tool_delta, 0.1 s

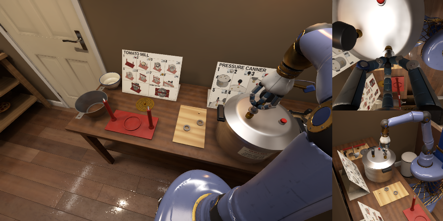R 371 408 369, -2 100 4, -79 1 -62, 11, tips 0 -12 147, 11 7 146, -13 8 147. Base. Camera 734, 0 78 63, 100 0 0

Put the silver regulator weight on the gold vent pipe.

R501500503500500500489t499510495i493495496m514490492 B500500500
